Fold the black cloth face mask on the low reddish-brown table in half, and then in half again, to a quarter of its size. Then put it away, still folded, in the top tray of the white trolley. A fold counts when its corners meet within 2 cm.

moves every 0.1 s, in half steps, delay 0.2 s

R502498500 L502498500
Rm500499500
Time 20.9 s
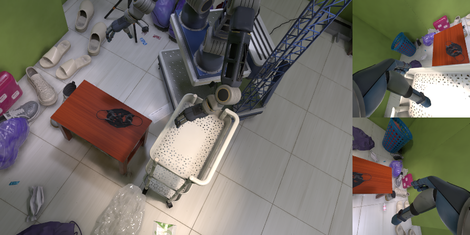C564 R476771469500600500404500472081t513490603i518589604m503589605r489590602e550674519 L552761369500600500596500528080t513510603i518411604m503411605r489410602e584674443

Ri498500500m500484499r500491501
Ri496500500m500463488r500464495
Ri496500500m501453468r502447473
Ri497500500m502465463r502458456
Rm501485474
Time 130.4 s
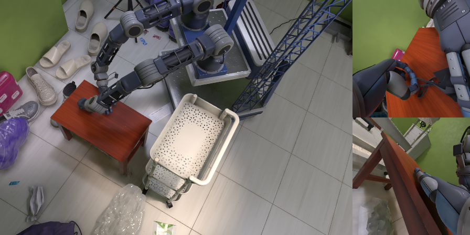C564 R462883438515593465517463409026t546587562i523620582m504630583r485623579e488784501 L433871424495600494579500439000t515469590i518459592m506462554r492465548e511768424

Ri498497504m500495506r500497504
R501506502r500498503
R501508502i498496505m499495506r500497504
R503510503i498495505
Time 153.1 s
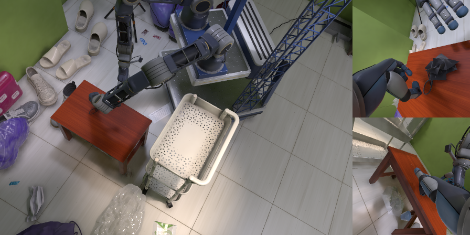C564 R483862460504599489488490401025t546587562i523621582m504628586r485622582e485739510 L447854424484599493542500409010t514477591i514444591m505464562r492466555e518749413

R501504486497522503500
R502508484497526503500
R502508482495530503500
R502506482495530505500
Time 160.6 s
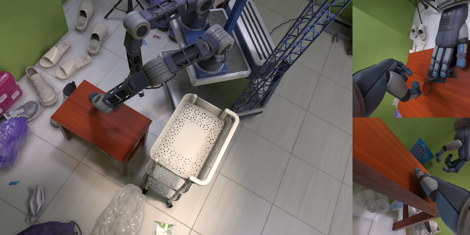C564 R472880438481596481424473441028t546587562i522622580m504633581r485623580e495764483 L447854424484598493542500409010t514477591i514444591m505464562r492466555e518749413

Rm500489512
Rm500489512r500497503 Lt500501500i500500501
Rm500488513 Lt500504504i499495506m500500505r500500502
Ri500497502 Lt500514512i500484513m499494522r499501515
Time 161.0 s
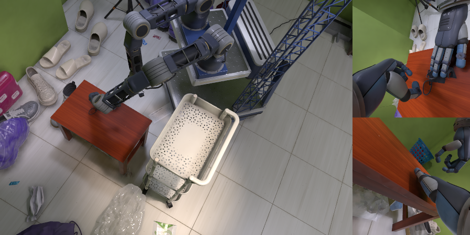C564 R472880437480596481424473441027t546587562i523621581m504632581r485622581e495764483 L447854424484598493542500409010t514477591i514444592m505464562r492466555e518749413

Rm500487514 Lt501525513i501473511m498473537r498488536
Ri500497502m500487514 Lt499526508i501476505m499454535r498461544
Rm500486514 Lt498520501i502486500m500457519r499449530
R505510503i500498503m500485514 Lt498510499m499475506r500460510
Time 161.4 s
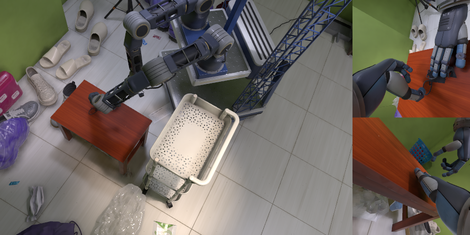C564 R472880437480596481424472442026t546587562i522620581m504631583r485622582e495764483 L447854424484598493542500409059t515500604i515417605m504440600r490455593e518749413

Ri500497503m500485514 Li502498500m500487500r500481499
Ri500498502m499485515 Li502499500m500493500r500489498
Ri500499502m499485515
Ri500499502m500484515 L501500502t500489501i501511501m500508499r500508499
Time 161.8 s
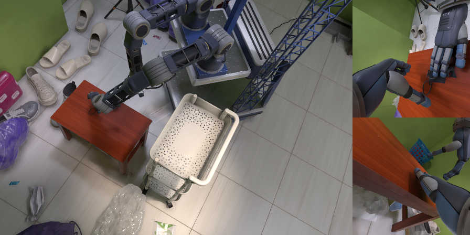C564 R472880437480596480424472442025t546587562i522619582m504631583r485621582e495764483 L447854424484598493542500409080t513510603i517411604m504412606r490414603e518749413

Ri500499502 L501506504500504498500i500512501m500511499
Rm500483516r500499501 L498514508501506494500t500486500i500513500m500511499r500511500
Ri500499501 L497522512504506493500t500491500m500508500r500506500
Rm500483516 L499524514504508491500i500503500m500503500r500507500
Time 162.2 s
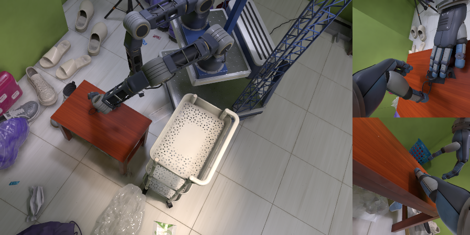C564 R472880437480596480424472442026t546587562i522620582m504630584r485621583e495764483 L447856424486599494540500408063t513499604i518423605m504422605r490422602e517752415

Rm500482516r500500501 L500518510502506492500t500496500i500504500m500505500
L499512506501504496500t500499500i500501500m500502500r500504500
Ri500499500m500481516 L500506502t500494500i500504500
Lt500499500i500501500
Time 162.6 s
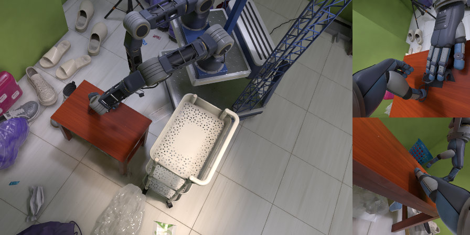C564 R472880437479596480424472442025t546587562i522620582m504630584r485622582e495764483 L447860427491600497535500407052t513493604i518428605m504427605r490429602e514758418

Ri500500499m500481516r501500500 L500496500500500500500t500494500i500504500m500502500
Ri500500501 Lt500501500i500501500m500503500
Rm500481517r500500499
Ri500500501m500480517r500500499 L501500502i500499500
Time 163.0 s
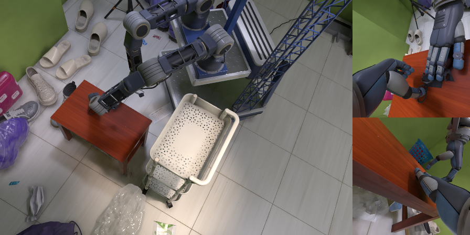C564 R472880437479596480424472442025t546587562i523620581m504630584r486621583e495764483 L447861427492600497535500406046t513488605i518431605m504429605r490430602e514758418

Ri500500499r500500499 L501504502
Rr500500499 L502510500
Rm499480518r500500499 L500516500e494516509
Rm499479518r500500498 L502520500
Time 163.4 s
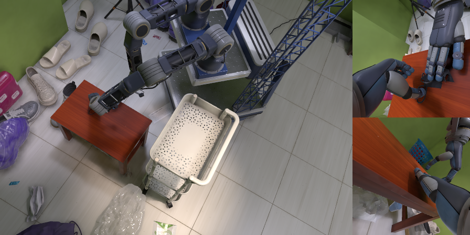C564 R472880437479596480424472442025t546587562i523620581m504630584r486620584e495764483 L447862427491600497535500406048t513491604i518430605m504430605r490430602e514759418

Ri500500501r500500497 L504522501
L502518499
Ri500500501r500502493 L502514500
Rr499503495 L502510500
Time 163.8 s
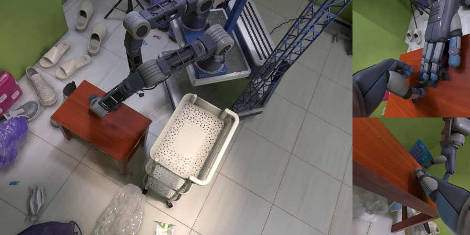C564 R472880437479596480424471442026t546587562i523621581m503630585r485620582e495764483 L447867427492600497535500406048t513491604i518430605m504430605r490430602e513763419

Rm500478518r500503498
Rr500500503
hold
Rr500498503
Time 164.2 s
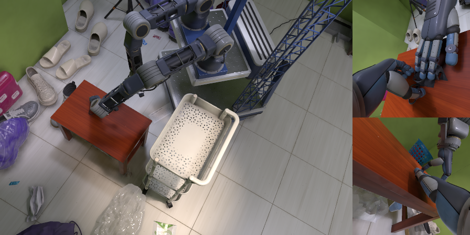C564 R472880437479596480424471442026t546587562i523621582m503630585r485624578e495764483 L447868427491600497535500406048t513491604i518430605m504430605r490430602e513765419

Rr500499502
Rm500477518
hold
hold
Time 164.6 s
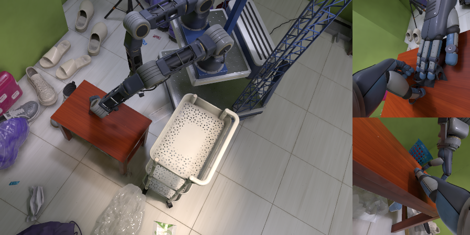C564 R472880437479596480424471442025t546587562i523621582m503629585r485622582e495764483 L447868427491600497535500406048t513491604i518430605m504430605r490430602e513765419

L500498498t500495500i500505500m500505500r500505500
hold
L503500497t500495500i500505500r500505500
Ri500500499 L503500497t500496500i500505500m499504500r500505500
Lt500496500i500505500m499504500r500505500
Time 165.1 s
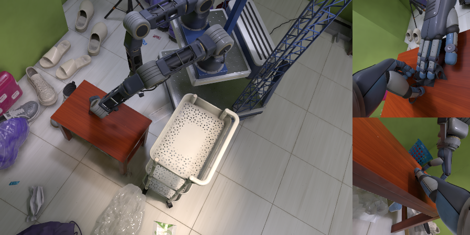C564 R471880437479596480424471442025t546587562i523621582m503629585r485622582e495764483 L448869426491600497535500406039t513486605i518435605m504434605r490434602e513765419

L502498499t500496500i500505500m500504500r500505500
L503498497t500496500i500505500m500504500r500505500
Ri500500501 Lt500496500i500505500m500504500r500505500
Rm501477518 L500500498t500496500i500505500m500504500r500505500
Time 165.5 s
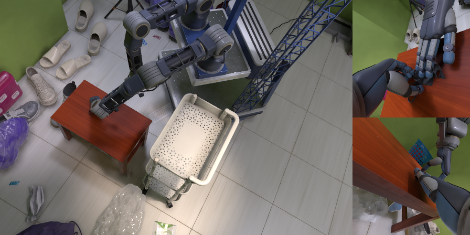C564 R471880437479596480424471442025t546587562i523621581m503629585r485622582e495764483 L448869425491600497535500406029t513482605i517441605m503439605r490441602e513765419

Lt500496500i500505500m500504500r500505500
Lt500495500i500505500m500504500r500505500
Ri500501499 Lt500495500i500506500m500504501r500505500
Lt499495500i500506500m500504501r500505500
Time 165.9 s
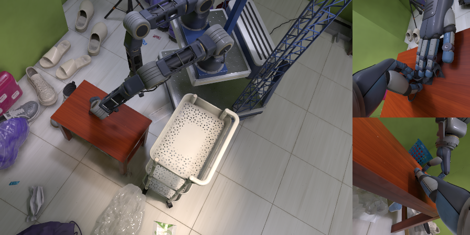C564 R471880437479596480424471442025t546587562i523621581m504629585r485622582e495764483 L448869425491600497535500406020t513477605i517445606m503444605r490447602e513765419

Lt499495500i500507500m500505500r500505500
Rm500477518 Lt500494499i500508499m500506499r500505500
Ri500500499 Lt500493500i500509499m500506500r500505500
Li500509499m500505500r500505500
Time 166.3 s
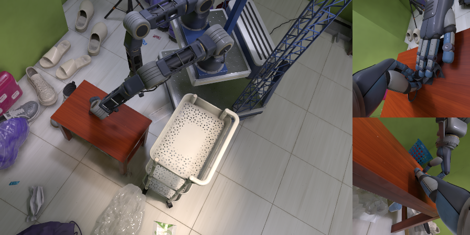C564 R471880437479596480424471442026t546587562i523622580m504629585r485622582e495764483 L448868425491600497535500406010t513473605i518450607m503450605r490453602e513765419

Lt500493499i500509498m500505500r500505500
Lt500496499i500505499m500506500r500505500
Ri500501498 L502502500m500505500r500504500
Lm500506500
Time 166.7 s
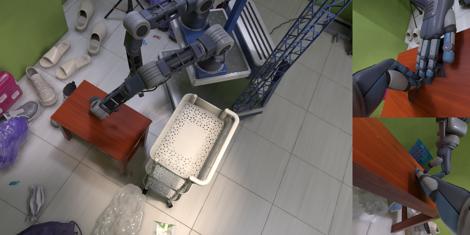C564 R471880437479596480424471442025t546587562i522620582m504629585r485622582e495764483 L448868425491600497535500406002t513471606i518456606m503457606r490459602e513765419

Rm499477518 Lt501490497i499507497m500501498
Ri500502496 Lt501483495i499511496m501502498
Ri500502496 Lt502478492i498514494m501503497
Ri500502495
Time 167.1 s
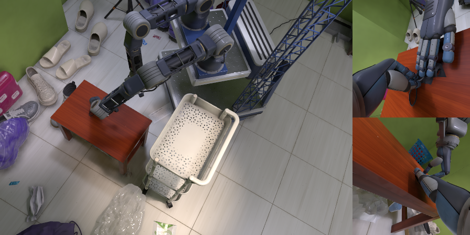C564 R471880437479596480424471442025t546587562i522620583m504629585r485622582e495764483 L448868425491600497535500406000t512470605i518457606m503460605r490461602e513765419

Ri500501497 Lt502480492
Ri500501499 Li494510495
Ri500500501
R505512505m498477518
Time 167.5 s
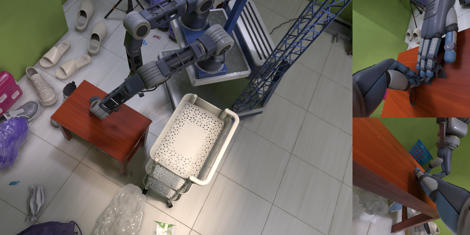C564 R472880437479596480424471442026t546587562i522622580m505629585r485622582e495764483 L448868425491600497535500406000t513467605i521460605m504460604r490462602e513765419

R505510505m498477518 Li498512495
R505506505m497477518
R507502506
R507496506
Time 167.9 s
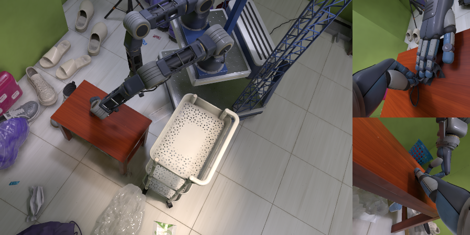C564 R472879437480596480424472441025t546587562i522621581m504628587r485622582e495763483 L448868425492600497535500406000t511465604i515458605m504461604r490462602e513765419

R505490505
R505482505m499482513
R507472506m499486510
R523466514
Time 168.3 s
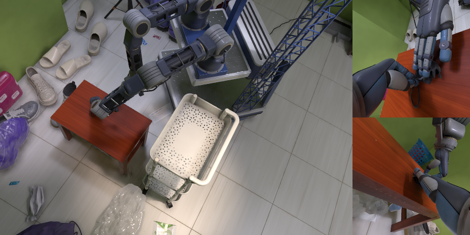C564 R472876437481596481424474441020t546587562i522621581m503619595r485622582e495759483 L448868425492600497535500406000t511465604i514458605m504461604r490462602e513765419

R553464529m499496502
R575466539500500498500m500506496
R584470543m501515488
R577476541500500498500m502516487
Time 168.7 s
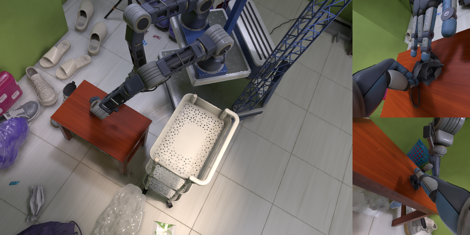C564 R482869443483597482423476441017t546587562i522621581m502612600r485622582e495751483 L448868425492600497535500406000t511465604i514458605m504461604r490462602e513765419

R560482531m501511490e500490500
R540486520
Rm500502498
hold
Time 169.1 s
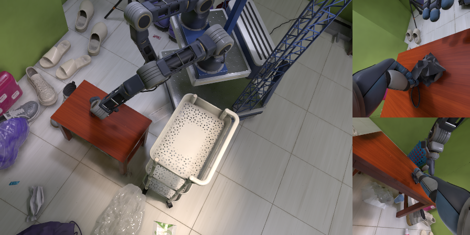C564 R495864450484597482423477441025t546587562i522621581m503628587r485622582e496749483 L448868425492600497535500406000t511465604i515458605m504461604r490462602e513765419

R500500500
hold
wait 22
R481498510500492500500
R460498519500482502500
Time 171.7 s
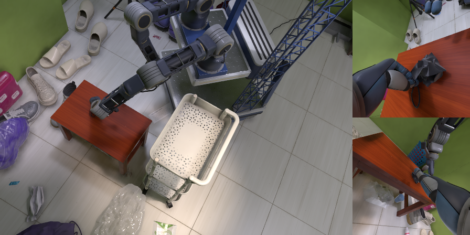C564 R496864450484597483423477441025t546587562i522621581m503629586r485622582e496749483 L448868425491600497535500406000t511465604i515458605m504461604r490462602e513765419

R442498527500476502500
R432498533500472502500
R428496536500470502500
R425496538499470504500
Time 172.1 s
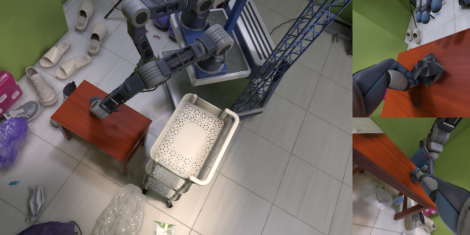C564 R486864454486597480432476430025t546587562i522621581m503629586r485622582e491746492 L448868425491600497535500406000t511465604i515458605m504461604r490462602e513765419

R425498538499470504500
R426498536500470502500
R426496536498470501500
R428498536497470503500
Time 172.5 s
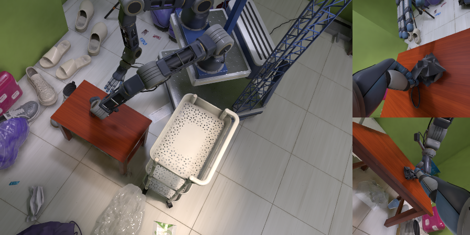C564 R470864462488597477451474417025t546587562i522621581m503629586r485622582e485745506 L448868425491600497535500406000t511465604i515458605m504461604r490462602e513765419

R443498530500474502500
R460498519500482502500
R479498509500492502500
hold
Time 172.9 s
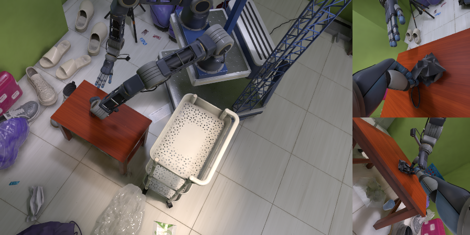C564 R455864469492596474469473409025t546587562i522621581m503629586r485622582e482748516 L448868425491600497535500406000t511465604i515458605m504461604r490462602e513765419

hold
hold
hold
hold
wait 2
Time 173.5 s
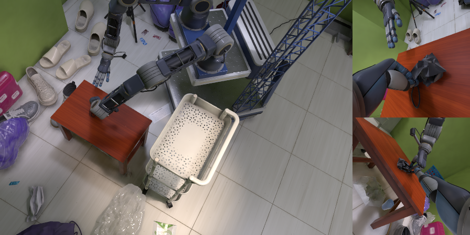C564 R454864470492596474471473408025t546587562i522621581m503629586r485622582e482748517 L448868425491600497535500406000t511465604i515458605m504461604r490462602e513765419

hold
hold
hold
hold
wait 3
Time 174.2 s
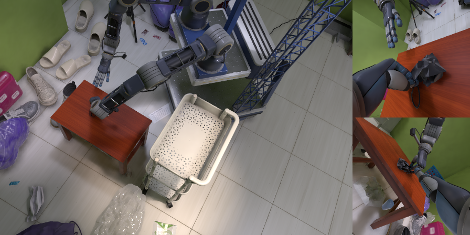C564 R454864470492596474471473408025t546587562i522621581m503629586r485622582e482748517 L448868425491600497535500406000t511465604i515458605m504461604r490462602e513765419

hold
hold
hold
hold
